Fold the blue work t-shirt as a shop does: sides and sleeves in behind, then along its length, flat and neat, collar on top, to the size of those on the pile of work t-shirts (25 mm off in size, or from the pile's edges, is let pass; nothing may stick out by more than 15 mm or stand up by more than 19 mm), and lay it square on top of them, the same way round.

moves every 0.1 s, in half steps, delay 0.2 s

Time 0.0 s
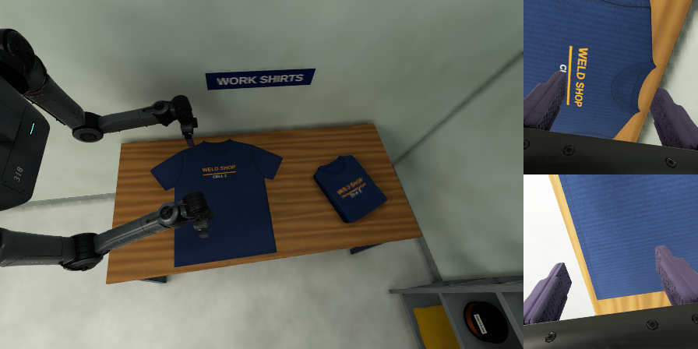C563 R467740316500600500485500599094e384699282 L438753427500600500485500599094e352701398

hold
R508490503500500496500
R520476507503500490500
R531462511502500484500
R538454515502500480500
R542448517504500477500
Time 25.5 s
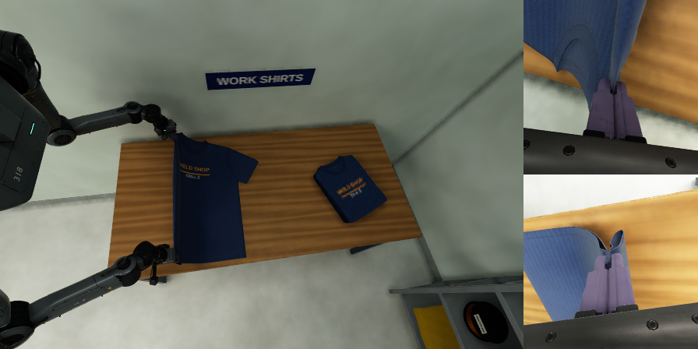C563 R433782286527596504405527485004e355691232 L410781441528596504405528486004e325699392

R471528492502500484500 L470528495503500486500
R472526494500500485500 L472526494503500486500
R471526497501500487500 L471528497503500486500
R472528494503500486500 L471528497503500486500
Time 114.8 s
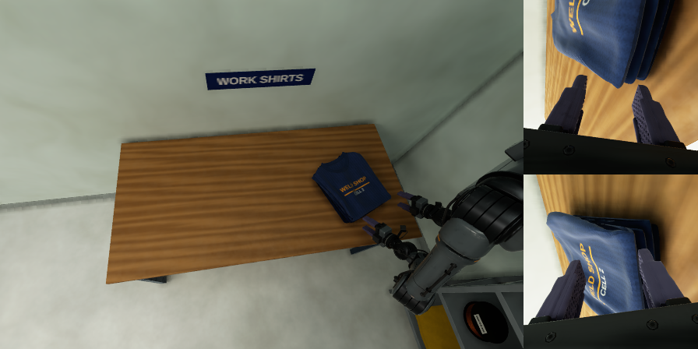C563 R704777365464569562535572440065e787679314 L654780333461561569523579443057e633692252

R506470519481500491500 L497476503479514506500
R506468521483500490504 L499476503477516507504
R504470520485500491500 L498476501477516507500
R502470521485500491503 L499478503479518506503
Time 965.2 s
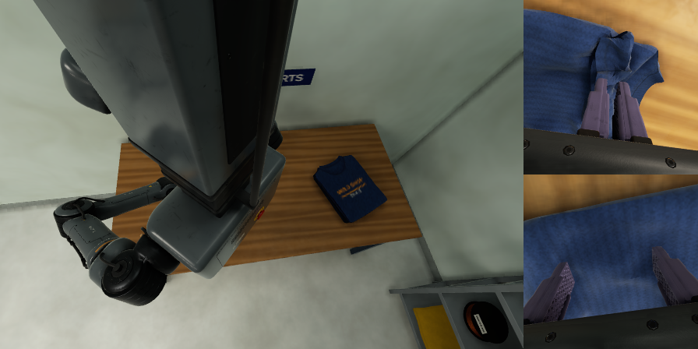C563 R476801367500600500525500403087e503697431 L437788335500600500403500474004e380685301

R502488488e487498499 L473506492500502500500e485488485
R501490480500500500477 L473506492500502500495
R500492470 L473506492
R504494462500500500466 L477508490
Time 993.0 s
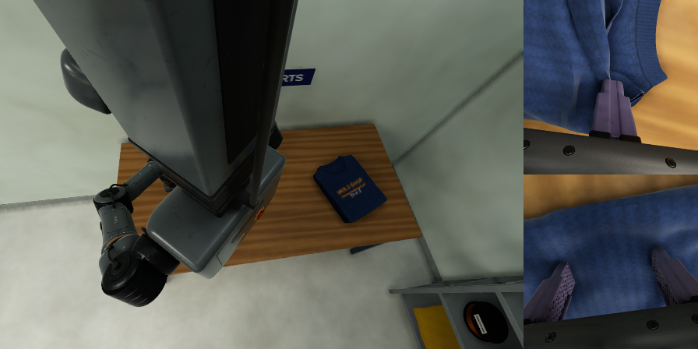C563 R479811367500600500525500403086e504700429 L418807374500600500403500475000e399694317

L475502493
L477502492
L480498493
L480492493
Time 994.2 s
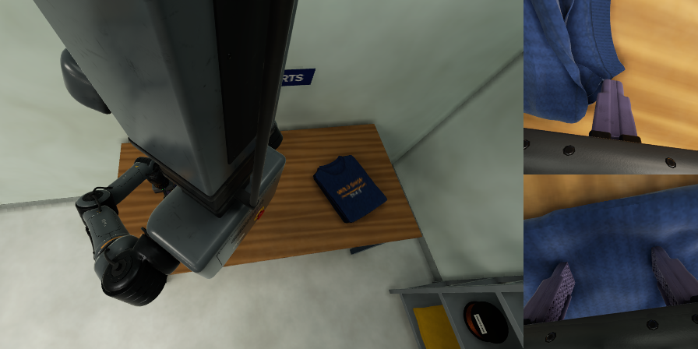C563 R479811367500600500525500403086e504700429 L408801370500600500403500475000e390688312

L504484494
L508486494
L508486494
R502510499 L508486494
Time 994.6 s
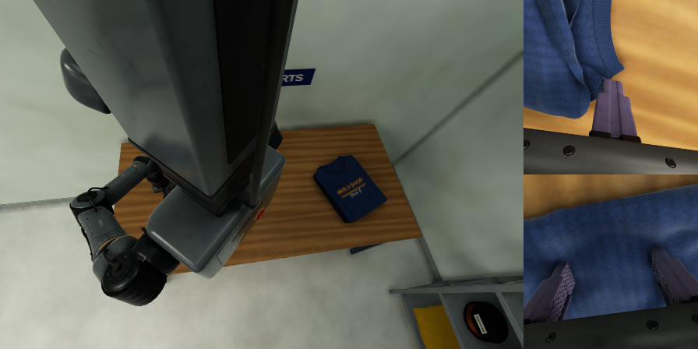C563 R479811367500600500525500403086e504700429 L409797369500600500403500475000e388687311

L508488494
L509490496
L506494498
R501508502
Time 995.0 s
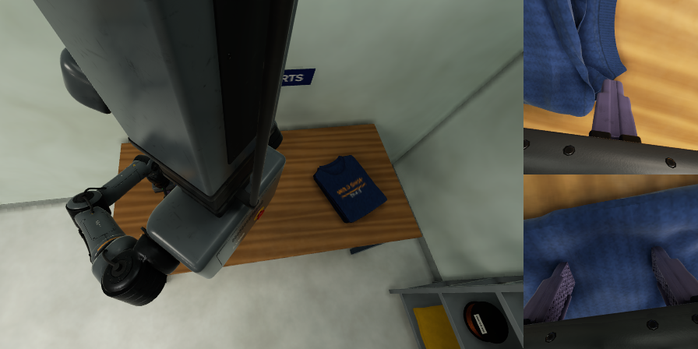C563 R479811367500600500525500403086e504700429 L412794368500600500403500475000e387686310

hold
hold
L508496494
L515494489
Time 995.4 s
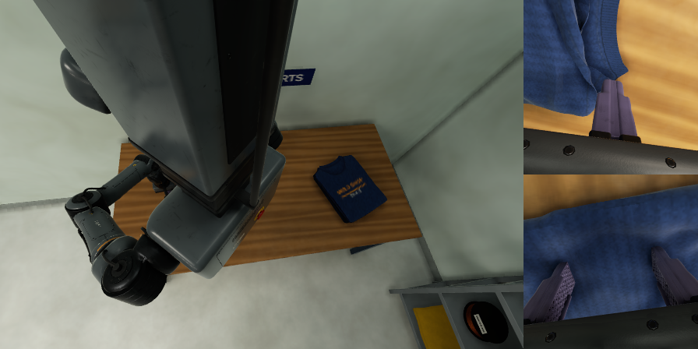C563 R479811367500600500525500403086e504700429 L412794368500600500403500475000e387686310

L518492486
L518492486
L518494486
L522494485
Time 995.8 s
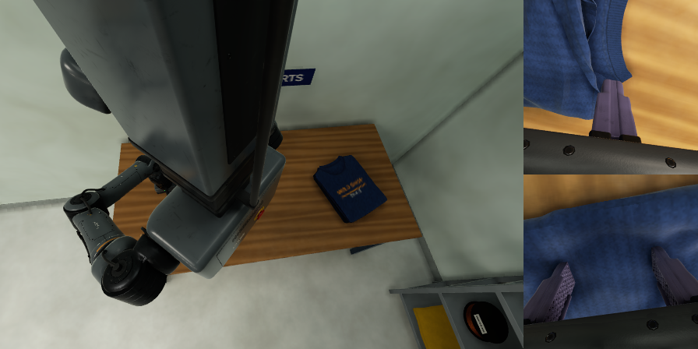C563 R479811367500600500525500403086e504700429 L416792366500600500403500475000e386686309

L523492482
L523494482e494496496
L523494482499498498500
L525494481
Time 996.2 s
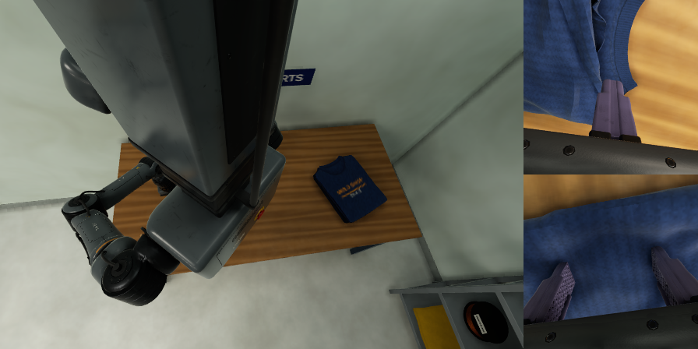C563 R479811367500600500525500403086e504700429 L421791362500600500403500475000e385686308

L527496480
L527496480
L526496479
L528498478
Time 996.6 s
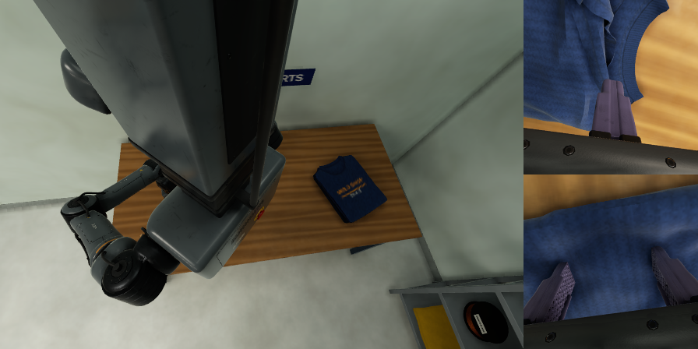C563 R479811367500600500525500403086e504700429 L426790358500600500403500474000e385687307

L530498477
L531498476
L531500474e502504499
L531500474e503504501
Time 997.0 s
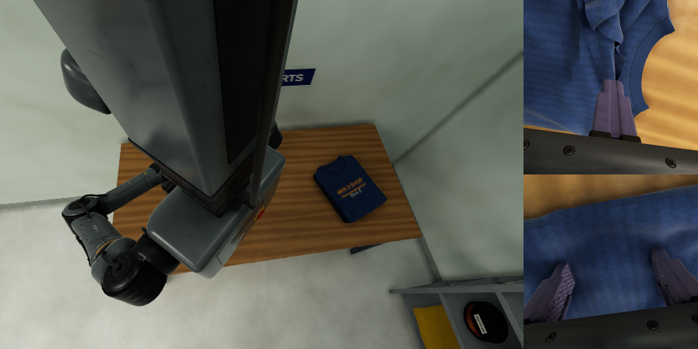C563 R479811367500600500525500403086e504700429 L433789353500600500403500474000e385689306

L531500474e504506498
L534500473
R502508499 L535502470
L538506467
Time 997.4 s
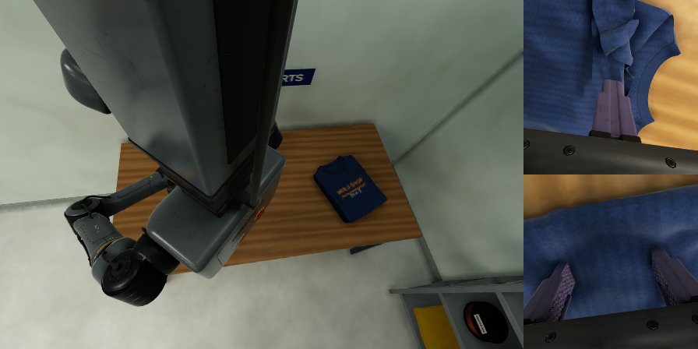C563 R479811367500600500525500403086e504700429 L440789347500600500403500474000e386690306

L539510464
L540512466
L538514467
L533516469
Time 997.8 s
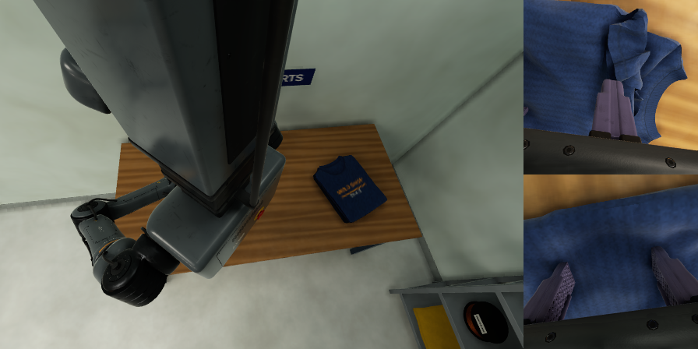C563 R479811367500600500525500403086e504700429 L449791340501600500403500474000e389695305

L524516475e511512500
L517520482e509510501
L509528490
L504536494
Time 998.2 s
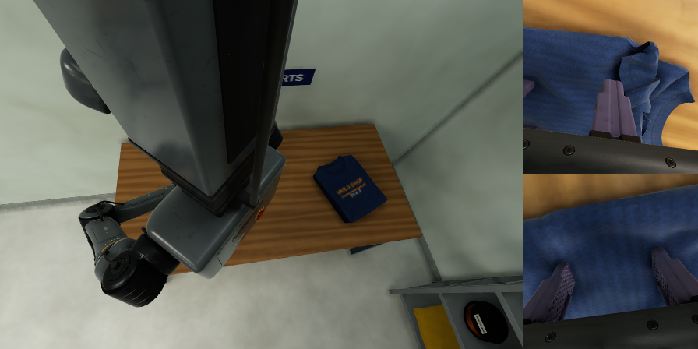C563 R479811367500600500525500403086e504700429 L454795335500600500403500474000e392698305

L500542496
L498544496
L483536496
L470526495
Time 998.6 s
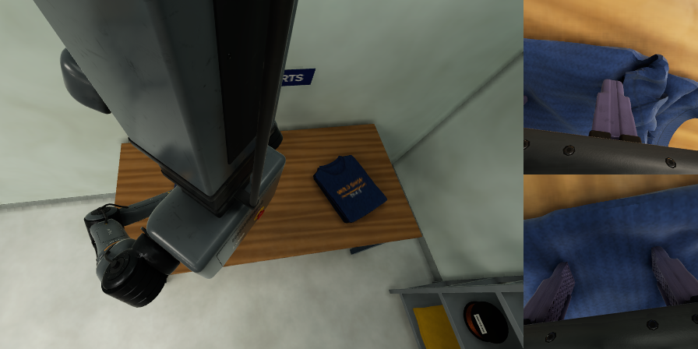C563 R479811367500600500525500403086e504700429 L455804334500600500403500474000e394702303

R500508500501500497500 L460514493e477488486
L458504493
L456498492
L455498490
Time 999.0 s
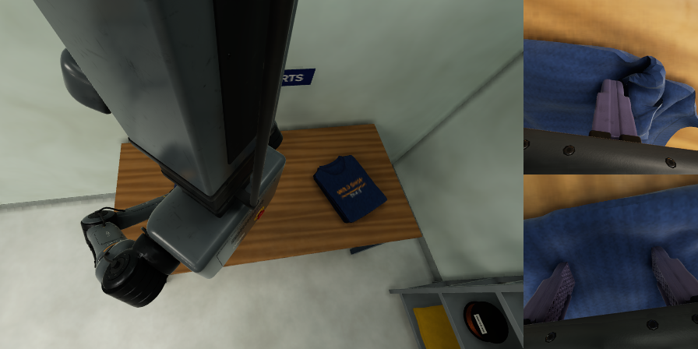C563 R479811367500600500525500403086e504700429 L447807333500600500403500474000e390701300

L457500490
L456500492
L458502493
L458502493e479482487
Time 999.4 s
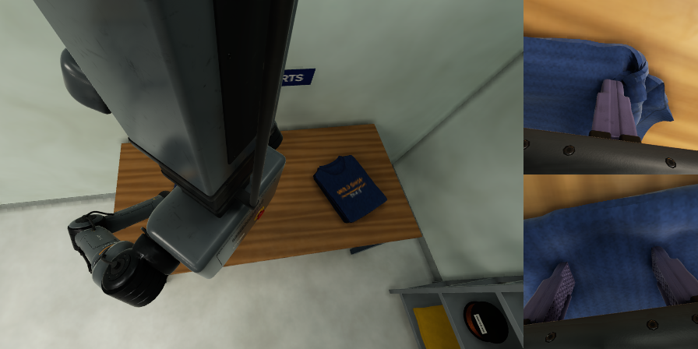C563 R479811367501600500525500403086e504700429 L437807331500600500403500474000e384697295

L459504495
L459504495
L462504492
L460504493
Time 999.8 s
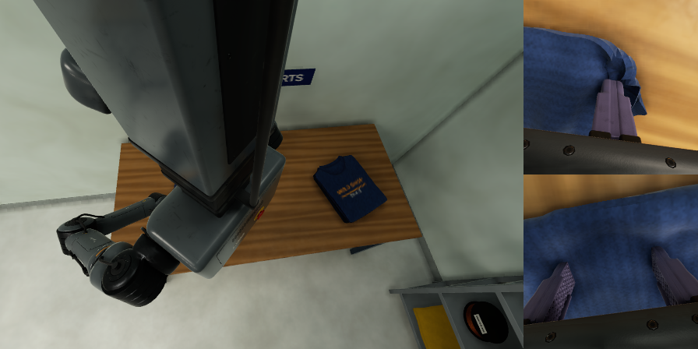C563 R479811367501600500525500403086e504700429 L428808330501600500403501474000e380694291

L461504494
L465502493
L470492495
L477482496
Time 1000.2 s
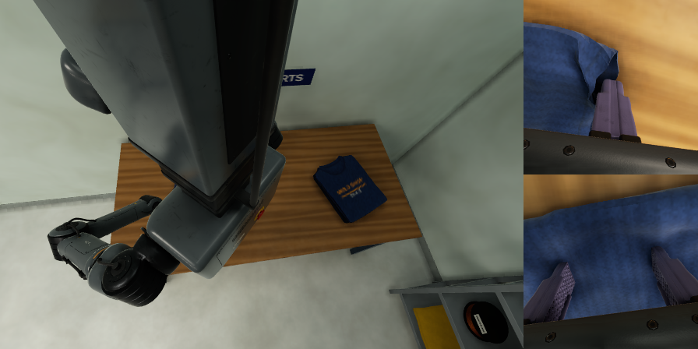C563 R479811367501600500525500403086e504700429 L420808328501600500403500474000e377692287

L487474499e486478497
L494472500e487478501
L498472505
L503474507
